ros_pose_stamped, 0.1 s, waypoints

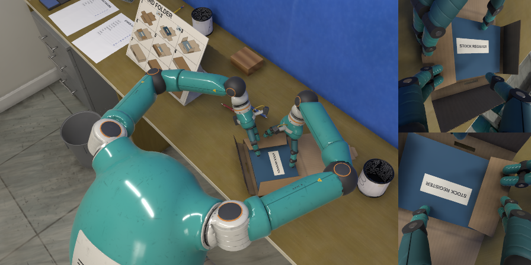R 526 -133 43, -26 16 -95, 38 92 5, 126, tips 0 -75 146, 12 73 147, -12 72 147. L 470 -66 70, -12 -48 -87, -70 -58 42, 79, tips 0 48 146, 12 -48 147, -12 -48 146. Base. Camera -272 -508 1302, 43 42 -80, 62 -78 -7
right_pose: {position: {x: 0.5258, y: -0.1333, z: 0.0430}, orientation: {x: -0.190, y: -0.969, z: -0.054, w: 0.145}}
right_gripper: {position: 0.1261}
right_thumb: {thumb_x: 0.0000, thumb_y: -0.0752, thumb_z: 0.1457}
right_index: {index_x: 0.0115, index_y: 0.0735, index_z: 0.1471}
right_middle: {middle_x: -0.0115, middle_y: 0.0719, middle_z: 0.1473}
left_pose: {position: {x: 0.4700, y: -0.0658, z: 0.0703}, orientation: {x: 0.888, y: -0.382, z: 0.039, w: 0.252}}
left_gripper: {position: 0.0790}
left_thumb: {thumb_x: 0.0000, thumb_y: 0.0482, thumb_z: 0.1457}
left_index: {index_x: 0.0115, index_y: -0.0480, index_z: 0.1469}
left_middle: {middle_x: -0.0115, middle_y: -0.0479, middle_z: 0.1462}
base: {forward: 0.0000, left: 0.0000, turn_left: 0.000}

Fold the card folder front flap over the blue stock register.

right_pose: {position: {x: 0.5165, y: -0.1537, z: 0.0730}, orientation: {x: -0.260, y: -0.955, z: -0.049, w: 0.135}}
right_index: {index_x: 0.0115, index_y: 0.0740, index_z: 0.1463}
right_middle: {middle_x: -0.0115, middle_y: 0.0737, middle_z: 0.1474}
left_pose: {position: {x: 0.4662, y: -0.0703, z: 0.0656}, orientation: {x: 0.888, y: -0.381, z: 0.039, w: 0.253}}
left_gripper: {position: 0.0795}
left_thumb: {thumb_x: 0.0000, thumb_y: 0.0476, thumb_z: 0.1457}
left_index: {index_x: 0.0115, index_y: -0.0485, index_z: 0.1472}
left_middle: {middle_x: -0.0115, middle_y: -0.0473, middle_z: 0.1463}
base: {forward: 0.0004, left: 0.0002, turn_left: 0.000}
